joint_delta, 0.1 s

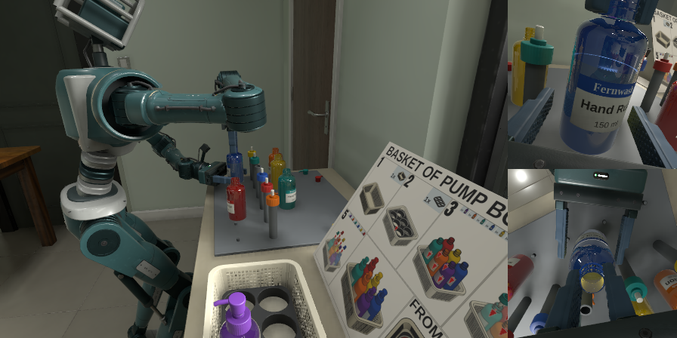R joints 89 62 -79 131 -84 98 -71, 337 -220 991, 0 0 -100, 63 77 0, 24. L joints 40 8 -95 100 -52 -36 -88, 339 -227 895, 51 -86 0, -86 -51 0, 80. Torso joints 380. Base. Camera -114 -1010 1241, 52 78 -34, 82 -57 -4

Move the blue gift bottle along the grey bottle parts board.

R465506481508455473496476 L500500500500499500500500
